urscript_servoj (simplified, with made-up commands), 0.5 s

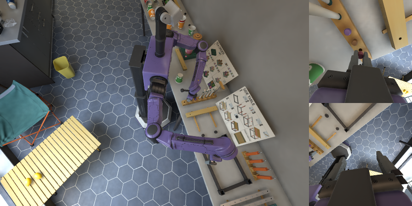R joints 169 81 33 83 -23 -148 58, 412 -573 432, 0 0 -100, 0 -100 0, 94. L joints 81 4 71 97 -77 -85 105, 350 -79 78, 0 0 -100, -28 -96 0, 17. Torso joints 835. Base. Camera 131 -691 1264, -7 40 -91, 99 17 0
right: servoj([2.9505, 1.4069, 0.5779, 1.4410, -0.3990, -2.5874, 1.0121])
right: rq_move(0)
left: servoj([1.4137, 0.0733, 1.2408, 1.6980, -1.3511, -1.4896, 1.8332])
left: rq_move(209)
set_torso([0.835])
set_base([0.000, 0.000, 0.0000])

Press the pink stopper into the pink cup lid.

right: servoj([2.9502, 1.4051, 0.5779, 1.4393, -0.3977, -2.5875, 1.0114])
left: servoj([1.4653, 0.0879, 1.2804, 1.7372, -1.2794, -1.5409, 1.8549])
left: rq_move(231)
set_base([0.000, 0.000, -0.0002])
